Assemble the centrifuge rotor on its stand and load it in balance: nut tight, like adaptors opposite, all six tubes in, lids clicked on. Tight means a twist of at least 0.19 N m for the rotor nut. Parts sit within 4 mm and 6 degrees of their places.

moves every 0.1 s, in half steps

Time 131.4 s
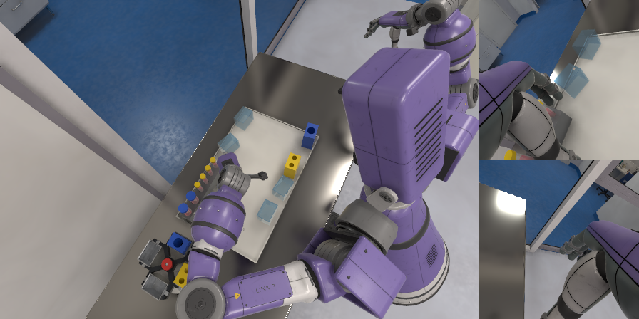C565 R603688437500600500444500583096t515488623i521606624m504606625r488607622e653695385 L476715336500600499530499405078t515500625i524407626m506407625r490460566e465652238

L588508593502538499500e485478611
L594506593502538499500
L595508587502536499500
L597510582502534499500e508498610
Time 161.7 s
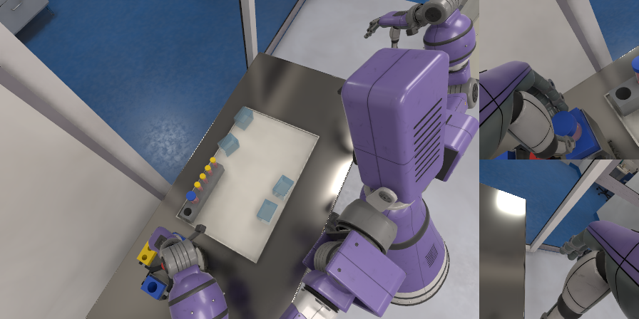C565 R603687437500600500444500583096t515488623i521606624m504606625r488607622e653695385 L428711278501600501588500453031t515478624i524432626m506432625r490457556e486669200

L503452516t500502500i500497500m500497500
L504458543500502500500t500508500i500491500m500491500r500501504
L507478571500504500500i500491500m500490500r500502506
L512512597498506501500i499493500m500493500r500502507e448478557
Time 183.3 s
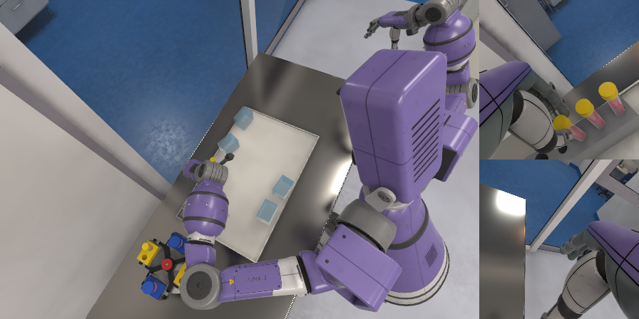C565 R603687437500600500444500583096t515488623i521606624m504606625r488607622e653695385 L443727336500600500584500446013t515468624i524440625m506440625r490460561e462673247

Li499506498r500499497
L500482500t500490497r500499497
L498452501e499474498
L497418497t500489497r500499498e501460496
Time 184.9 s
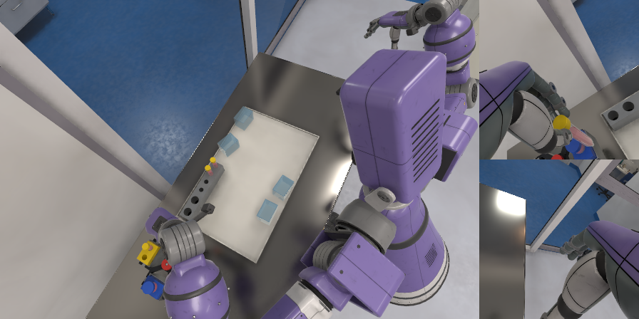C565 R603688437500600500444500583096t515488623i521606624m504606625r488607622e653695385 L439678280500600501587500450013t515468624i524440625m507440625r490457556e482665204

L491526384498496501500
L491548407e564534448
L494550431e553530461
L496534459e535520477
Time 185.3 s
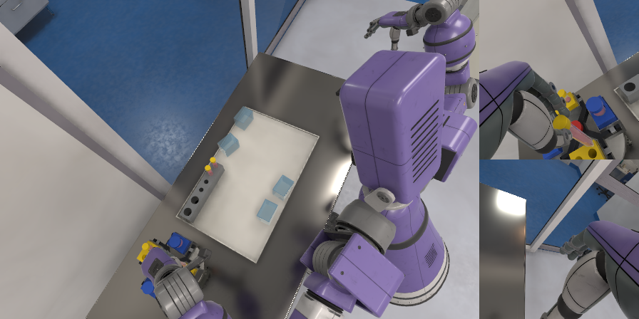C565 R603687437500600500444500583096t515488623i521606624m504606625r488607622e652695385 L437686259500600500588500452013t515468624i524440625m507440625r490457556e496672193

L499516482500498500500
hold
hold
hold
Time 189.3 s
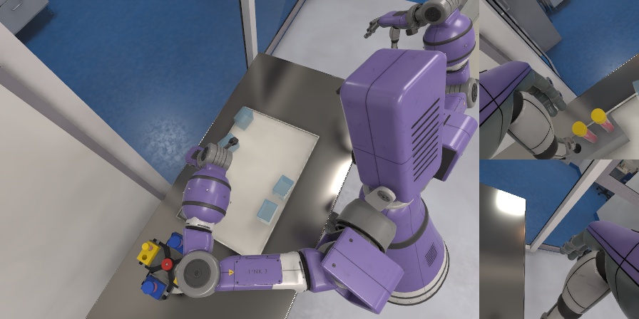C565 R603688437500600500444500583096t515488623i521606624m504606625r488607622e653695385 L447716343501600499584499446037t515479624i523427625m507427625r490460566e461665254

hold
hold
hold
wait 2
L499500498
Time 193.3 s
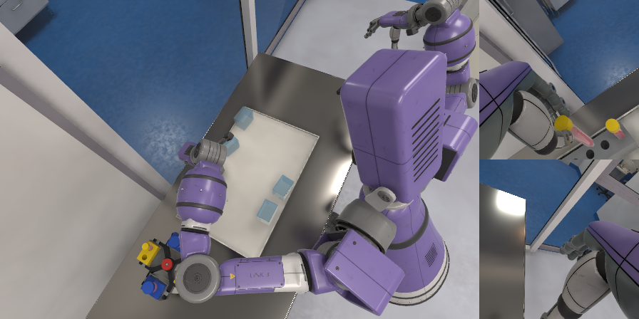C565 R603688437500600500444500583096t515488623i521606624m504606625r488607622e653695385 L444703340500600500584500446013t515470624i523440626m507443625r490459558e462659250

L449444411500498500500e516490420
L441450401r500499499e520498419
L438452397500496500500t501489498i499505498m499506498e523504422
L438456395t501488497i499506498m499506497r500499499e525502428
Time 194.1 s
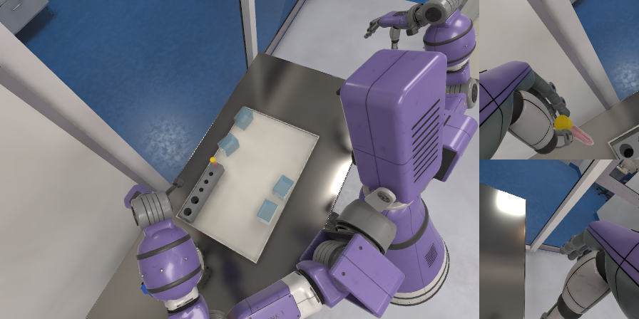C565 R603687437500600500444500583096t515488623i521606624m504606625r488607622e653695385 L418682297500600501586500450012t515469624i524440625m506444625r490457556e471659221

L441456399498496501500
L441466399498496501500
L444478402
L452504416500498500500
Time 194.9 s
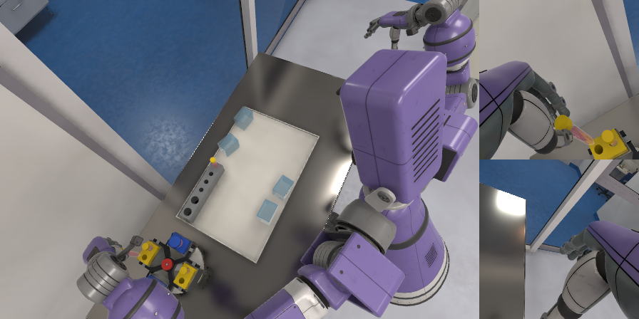C565 R603687437500600500444500583096t515488623i521606624m504606625r488607622e653695385 L400685267500600500588500452012t515469624i524440625m506444625r490457556e476664212

L499522498
L500506500m500504498
hold
hold
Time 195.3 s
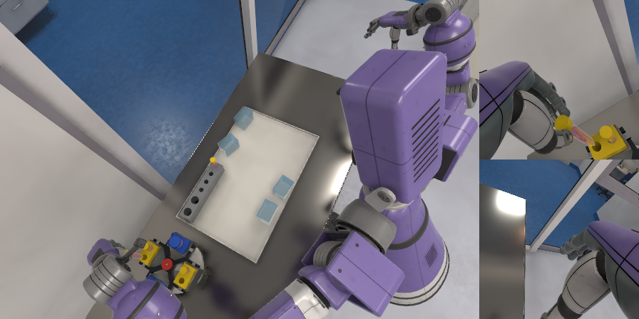C565 R603687437500600500444500583096t515488623i521606624m504606625r488607622e653695385 L400688266500600500588500452013t515470624i524440626m506443625r490457556e477664211

L504504499
L506512498499500502500
L504524499
L502534499
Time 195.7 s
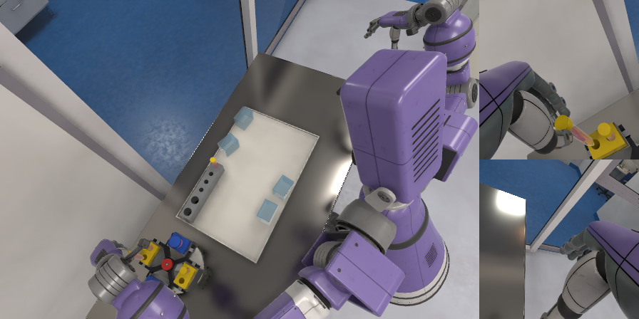C565 R603687437500600500444500583096t515488623i521606624m504606625r488607622e653695385 L401690266499600500588501452013t515470624i524440626m507443625r490457556e478665210

L502548499
L502562501
L501568502
L498566501
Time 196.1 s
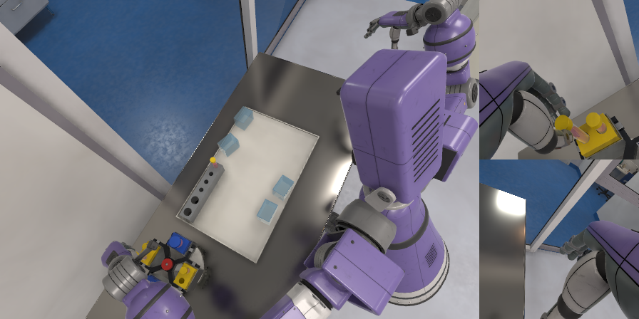C565 R603687437500600500444500583096t515488623i521606624m504606625r488607622e653695385 L401701266499600500588500452013t515470624i524440626m507443625r490457556e479668208

L498548501
L500530500
L502514499
hold
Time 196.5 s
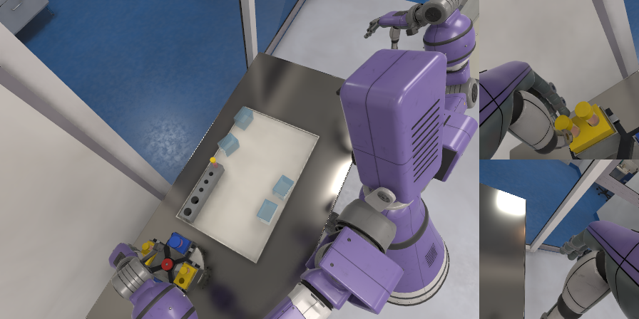C565 R603687437500600500444500583096t515488623i521606624m504606625r488607622e653695385 L401710266499600500588501452013t515470624i524440626m507443625r490457556e480669207

hold
hold
L500498500t500496499i499503499m500502499
Lt500499500i500501500m500501500
L500496500t500501500i500499500m500499500
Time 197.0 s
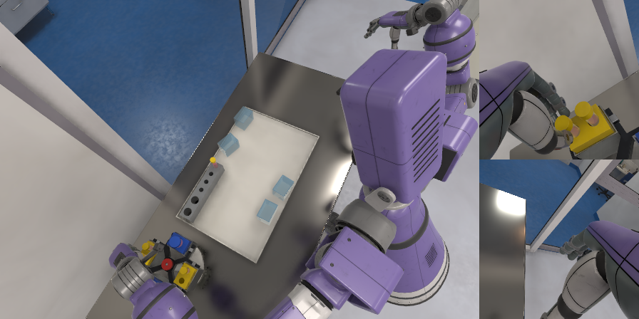C565 R603687437500600500444500583096t515488623i521606624m504606625r488607622e653695385 L401710266499600500588501452014t515471624i524439626m507443626r490457556e480669207

L500492500t500501500i500498500m500498500
L502474508t500502500i500497500m500497500
L508456519t500503500i500497500m500497500
L521458544t500508500i500491500m500488500r500501504
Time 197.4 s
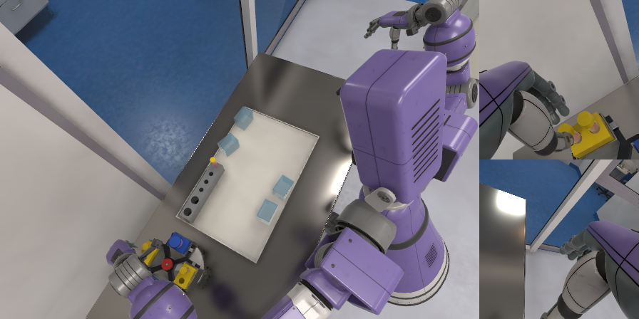C565 R603687437500600500444500583096t515488623i521606624m504606625r488607622e653695385 L403704269499600500588501452021t515474624i524436626m507439626r490457556e479668208

L539472570500502500500t500508500i500490500m500487500r500501505
L553492593t500504500i500493500r500501505
L560508605500502500500r500501505
L565514608500504500500r500501505
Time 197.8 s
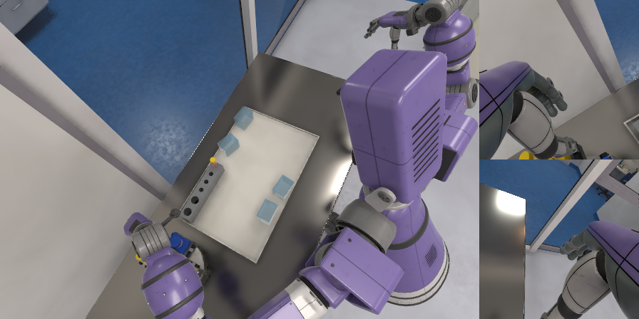C565 R603687437500600500444500583096t515488623i521606624m504606625r488607622e653695385 L412702286499600500587501451037t515480624i524427626m507427626r490459562e476667212

L567516607r500501504e471494542
L565516608499504498500
L565512612
L565516614501504498500
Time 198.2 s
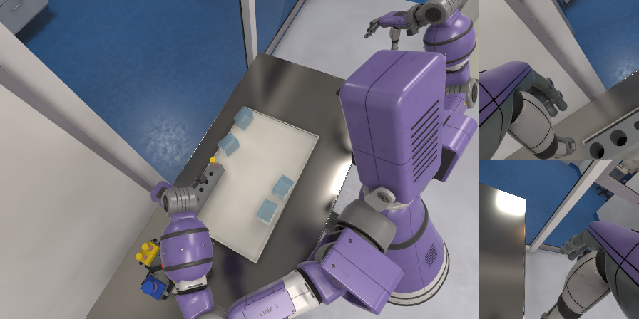C565 R603687437500600501444500583096t515488623i521606624m504606625r488607622e653695385 L429706312499600500586500449037t515479624i524427626m507427626r490460566e468666225

L563520613
L565520614500504500500e470496595
L563518613500504500500e475496599
L559518608e482498601
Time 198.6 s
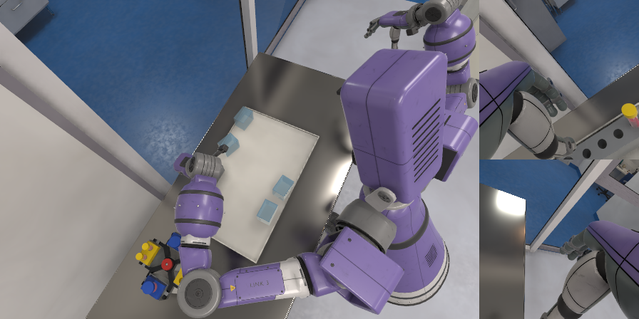C565 R603688437500600500444500583096t515488623i521606624m504606625r488607622e653695385 L442710337500600500585500447037t515479624i524427626m507427626r490460566e462666245

L557526600500502500500e489504597
L544530577500502500500
L532536551
L515526523
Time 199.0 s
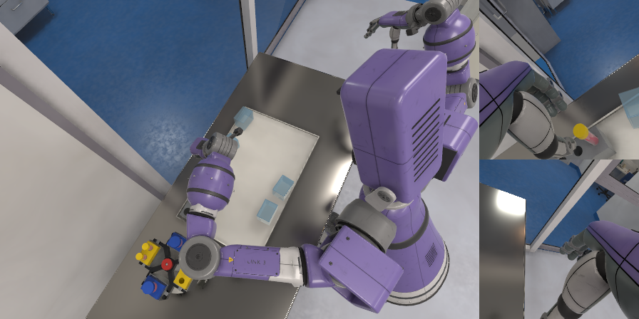C565 R603688437500600500444500583096t515488623i521606624m504606625r488607622e653695385 L451717351500600499584500446037t515479624i524427626m507427626r490460566e461668262

hold
hold
hold
L500522500
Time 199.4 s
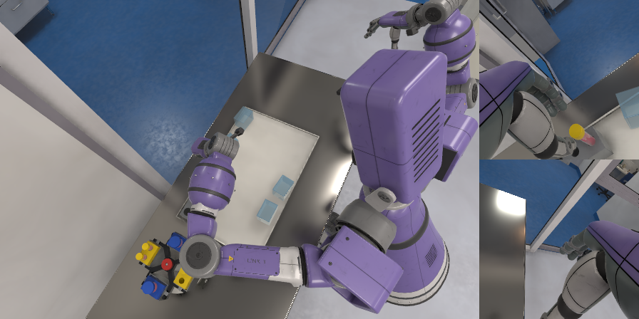C565 R603687437500600500444500583096t515488623i521606624m504606625r488607622e653695385 L451717352500600500584500446037t515479624i524427626m507427626r490460566e461668263

L501544502
L501550502
L499538502
L500524500
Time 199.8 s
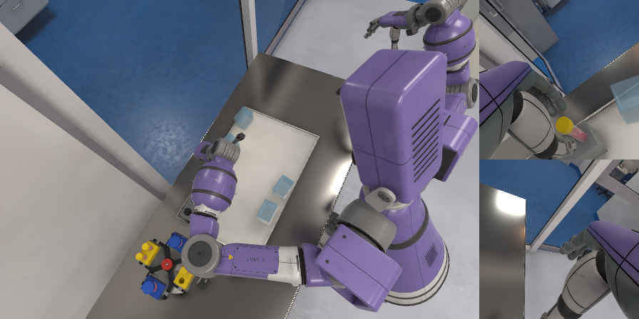C565 R603687437500600500444500583096t515488623i521606624m504606625r488607622e653695385 L451727352500600500584500446037t515479624i524427626m507427626r490460566e461673263

hold
hold
hold
Lt500495500i500506500m500506500
hold
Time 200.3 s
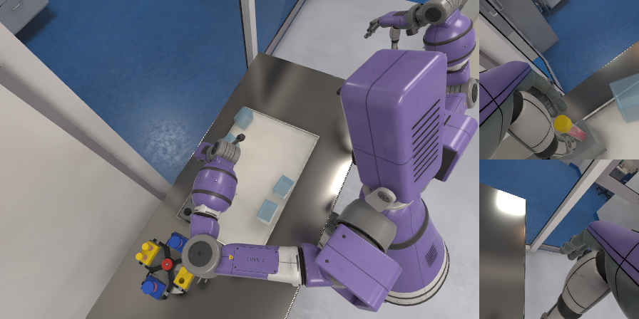C565 R603687437500600500444500583096t515488623i521606624m504606625r488607622e653695385 L451727352500600500584500446031t515477625i524430626m507430626r490460566e461674263

Lt500495500i500507500m500506500
Lt500495500i500507500m500506500
Lt500496500i500507500m500506500
Lt500495500i500507500m500506500
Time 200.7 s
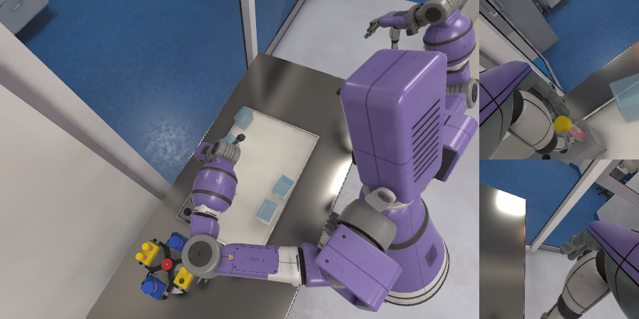C565 R603687437500600500444500583096t515488623i521606624m504606625r488607622e653695385 L451727352500600500584500446018t515471625i524439626m507438626r490460566e461674263

Lt500495500i500507500m500506500
Lt500500499i500503500m500506500
Lt500496499i499503499m500502499
Lt501490497i498505497m499503497r500500499
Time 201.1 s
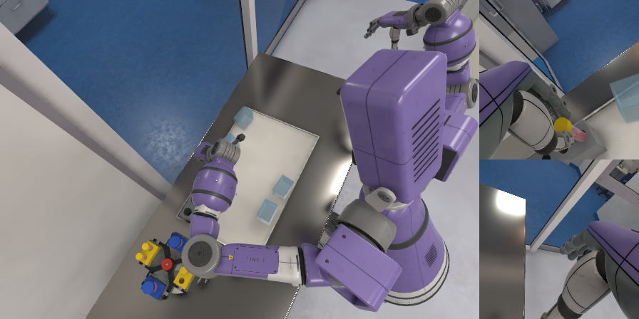C565 R603687437500600500444500583096t515488623i521606624m504606625r488607622e653695385 L451727352500600500584500446015t515472625i524442626m507441626r490460566e461674263

Lt501483496i498507497m499504497r500500497
Lt502483495m499506497
Li499508498r500500497
L500484500r500500497
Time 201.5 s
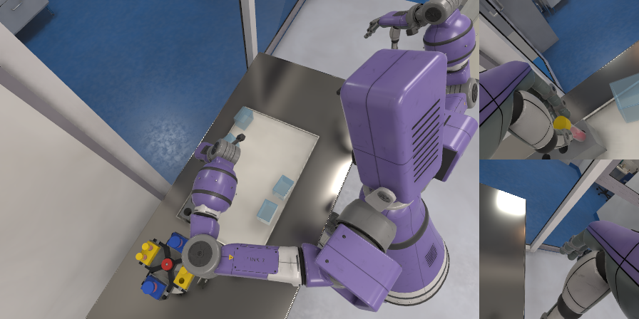C565 R603687437500600500444500583096t515488623i521606624m504606625r488607622e653695385 L451727352500600500584500446012t515469624i524442626m506441625r490460562e461674263

L501456498t501486496i498509497e499474496
L501424496r500500497e499458496
L498396492e500452494
L497396476r500499497e501454477
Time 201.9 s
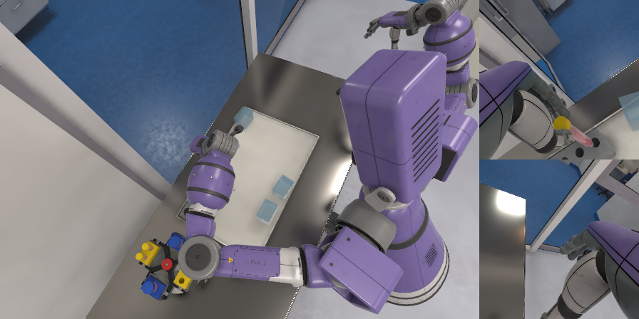C565 R603687437500600500444500583096t515488623i521606624m504606625r488607622e653695385 L451709350500600500584500446012t515469624i524442626m506441625r490459559e461666262

L493414450e502462451
L489434422e505474425
L485446400500498500500t501486496r500499499e511484403
L480452389
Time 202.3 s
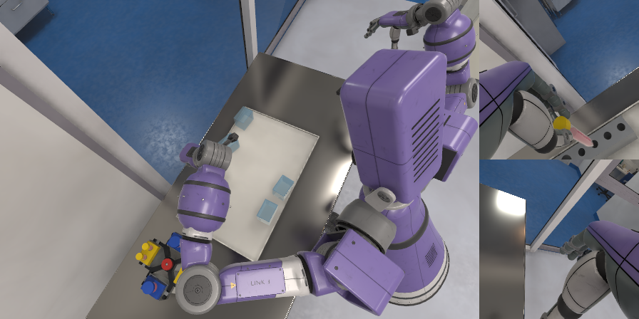C565 R603687437500600500444500583096t515488623i521606624m504606625r488607622e653695385 L448695333499600500585501447012t515469624i524442626m506441625r490458557e462660247

L475456382499496498500
L475456382
L477454382
L480454385498496501500
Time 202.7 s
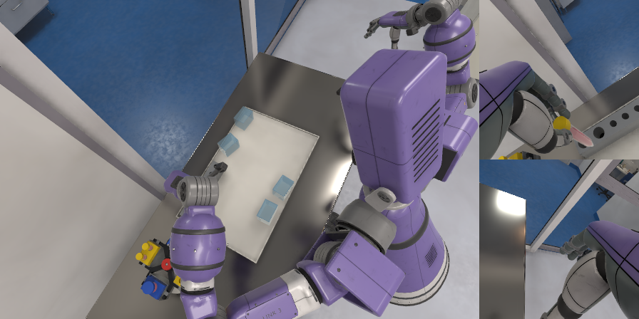C565 R603687437500600500444500583096t515488623i521606624m504606625r488607622e653695385 L443686307500600501585500448012t515469624i524442626m506441625r490458556e469661225

L480454383
L478456383498496499500
L476460384
L477468382500498500500
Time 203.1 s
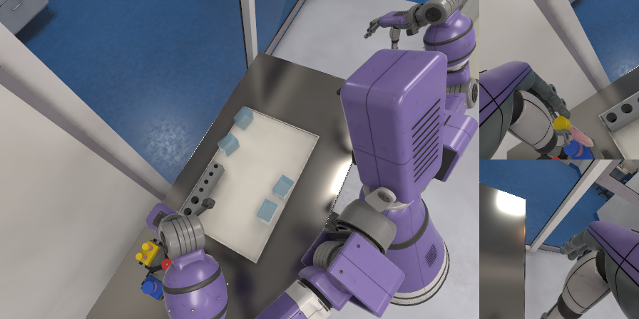C565 R603687437500600500444500583096t515488623i521606624m504606625r488607622e653695385 L438677282500600500587500450012t515469624i524442626m506441625r490458556e479663208

L478478377500496500500
L479486379
L478492383e546522457
L482510405498498501500e542526467
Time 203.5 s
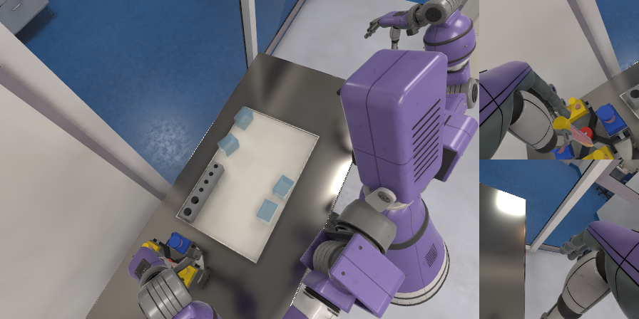C565 R603688437500600500444500583096t515488623i521606624m504606625r488607622e653695385 L434674257500600500587500452012t515469624i524442626m505441625r490458556e491668197

L487536429t500486496r500499499e541526469
L492554459
L497560482
L500550494
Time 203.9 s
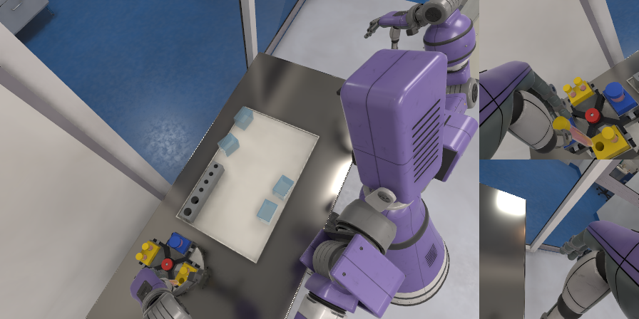C565 R603687437500600500444500583096t515488623i521606624m504606625r488607622e653695385 L433685249500600499588500452012t514469624i524442626m505441625r490457556e499673191

hold
hold
L501500502
hold
L501502502
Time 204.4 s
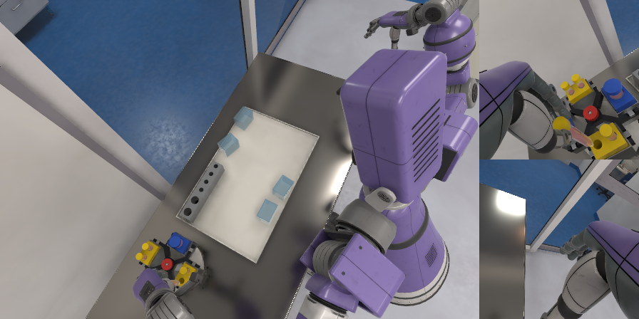C565 R603687437500600500444500583096t515488623i521606624m504606625r488607622e653695385 L433687249500600500588500452012t514469624i524442626m505441625r490457556e501673190

L501504504
L504508505502500499500
L504508505
L501514504
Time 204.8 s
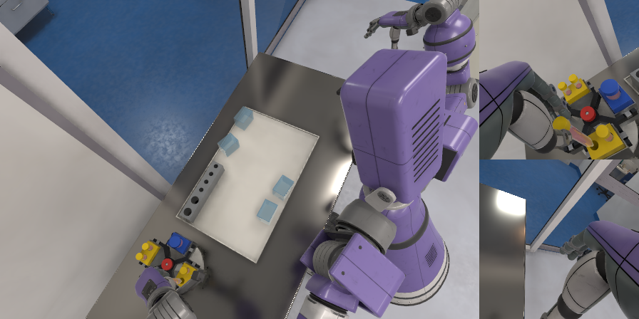C565 R603687437500600500444500583096t515488623i521606624m504606625r488607622e653695385 L433689250500600500588500452012t514469624i524442626m505441625r490457556e501673190

L500526500
L500542500
L500558500e518512490
L500568500501500502500e522516489
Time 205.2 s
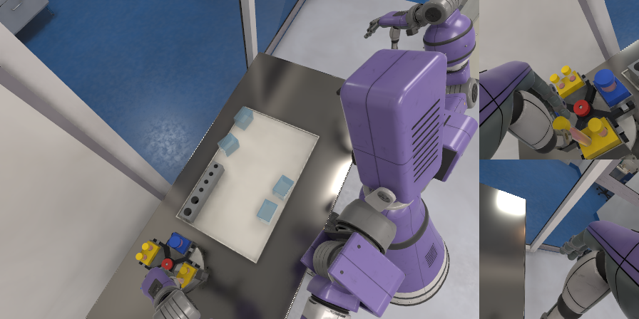C565 R603688437500600500444500583096t515488623i521606624m504606625r488607622e653695385 L433699250500600500588500452012t514469624i524442626m505441625r490457556e504675189

L500568500
L502558499
L502540499
L502524499
